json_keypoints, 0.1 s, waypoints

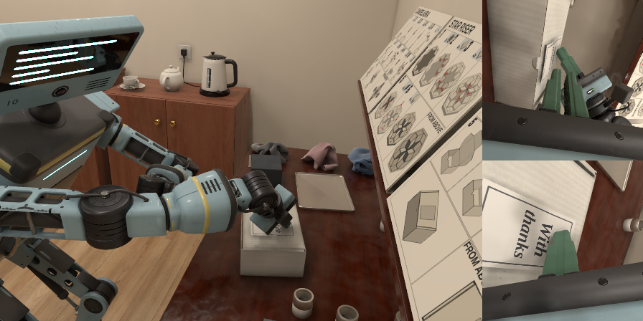R 729 102 95, 28 61 -74, 53 55 65, 0. L 581 86 124, 96 21 -21, 20 4 98, 6. Base. Camera 783 -741 669, -19 88 -43, 97 22 4
{"right": {"points": [695.7, 29.0, 184.6, 724.1, 96.4, 89.0, 734.6, 107.4, 102.0]}, "left": {"points": [466.4, 60.9, 149.2, 583.8, 86.4, 137.2, 578.5, 85.3, 111.4]}, "base": [0.0, 0.0, 0.000]}

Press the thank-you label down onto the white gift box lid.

{"right": {"points": [696.8, 29.0, 179.8, 724.8, 95.8, 83.6, 735.4, 106.8, 96.5]}, "left": {"points": [464.4, 59.8, 150.4, 581.9, 85.8, 139.5, 576.3, 84.6, 111.9]}, "base": [-0.2, 0.2, 0.000]}
